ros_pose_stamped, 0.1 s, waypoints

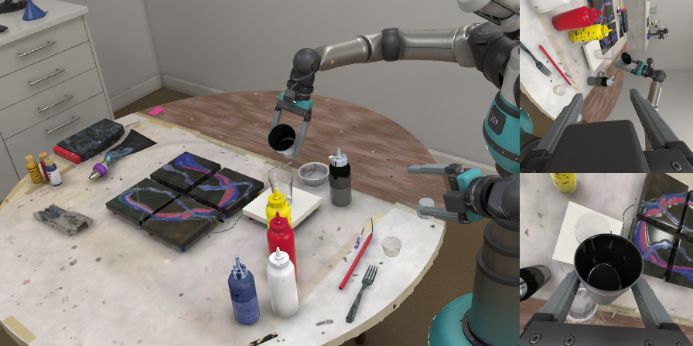R 520 -254 924, 36 16 -92, 81 -54 22, 64. L 301 191 1054, 43 -80 -41, 19 -36 91, 72. Camera 597 1051 1702, 0 -84 -55, -99 8 -11
right_pose: {position: {x: 0.5203, y: -0.2542, z: 0.9236}, orientation: {x: 0.856, y: 0.478, z: 0.199, w: 0.016}}
right_gripper: {position: 0.0642}
left_pose: {position: {x: 0.3013, y: 0.1908, z: 1.0541}, orientation: {x: 0.814, y: 0.204, z: 0.132, w: 0.527}}
left_gripper: {position: 0.0723}

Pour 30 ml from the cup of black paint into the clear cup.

right_pose: {position: {x: 0.5204, y: -0.2551, z: 0.9194}, orientation: {x: 0.856, y: 0.484, z: 0.175, w: 0.038}}
right_gripper: {position: 0.0591}
left_pose: {position: {x: 0.3012, y: 0.1904, z: 1.0541}, orientation: {x: 0.813, y: 0.202, z: 0.131, w: 0.531}}
